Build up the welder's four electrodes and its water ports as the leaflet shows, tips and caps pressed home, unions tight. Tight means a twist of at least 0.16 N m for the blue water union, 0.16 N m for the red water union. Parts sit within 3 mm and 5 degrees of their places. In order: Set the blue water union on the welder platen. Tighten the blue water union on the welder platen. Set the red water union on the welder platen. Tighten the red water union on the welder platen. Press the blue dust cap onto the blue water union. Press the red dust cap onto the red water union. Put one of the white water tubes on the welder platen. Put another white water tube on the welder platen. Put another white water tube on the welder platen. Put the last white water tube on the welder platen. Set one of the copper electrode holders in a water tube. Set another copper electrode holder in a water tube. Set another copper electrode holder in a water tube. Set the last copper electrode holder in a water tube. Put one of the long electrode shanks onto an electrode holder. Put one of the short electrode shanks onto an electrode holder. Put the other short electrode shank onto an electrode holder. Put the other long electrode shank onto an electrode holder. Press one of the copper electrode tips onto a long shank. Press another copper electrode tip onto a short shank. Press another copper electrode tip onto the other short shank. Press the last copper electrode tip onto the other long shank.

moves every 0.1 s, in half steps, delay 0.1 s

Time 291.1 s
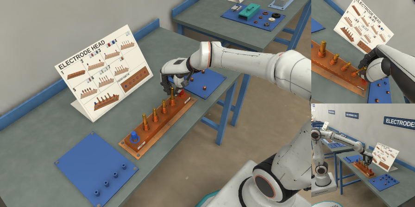C547 R510682431498600507424494565005t521553676i534578678m509579678r486561579l469559572e588586324

R500506500
hold
hold
hold
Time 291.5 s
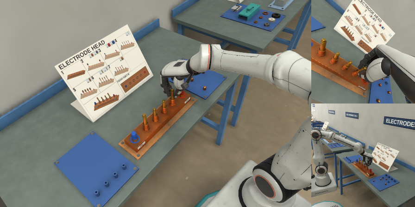C547 R510684431498600507424494565005t521553676i534578678m509579678r486561579l469559572e588586324

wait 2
R503500499500502500500t500505499i499497500m500497499
R503502499t500499500i500499500m500499500
R500502500500502500500i500501500m500501500
R500502500500504500500t500499500i500502500m500502500
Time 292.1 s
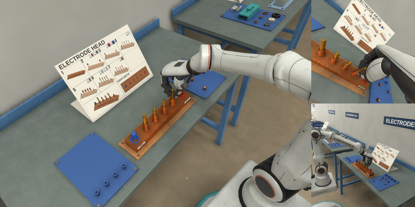C547 R510684431497600507425494566007t521551677i534578678m509580678r486561579l469559572e588586324

Rt500499500i500503500m500503500
R501496498500502500500t500498500i500503500m500503500
R503476499500502500500t500493499i500508499m500509499r500500504l501498505
R503454499t500494500i500507500m500507500r500498505l500498504
